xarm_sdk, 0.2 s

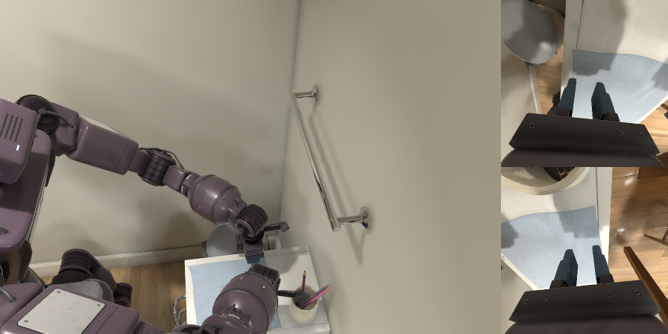R 702 -119 70, -1 2 -100, 4 -100 -2, 28. L 706 64 64, 2 0 -100, 3 -100 0, 29. Camera 601 -604 1173, 10 68 -73, 99 -14 1
right.set_servo_cartesian([701.8, -119.2, 70.5, -179.1, 0.6, 2.5])
right.set_gripper_position(252)
left.set_servo_cartesian([705.8, 63.9, 64.0, 179.9, -1.0, 1.5])
left.set_gripper_position(258)

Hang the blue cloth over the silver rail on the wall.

right.set_servo_cartesian([712.2, -116.5, 39.5, -179.1, 0.2, 2.4])
right.set_gripper_position(255)
left.set_servo_cartesian([711.3, 66.1, 41.0, 180.5, -0.1, 3.0])
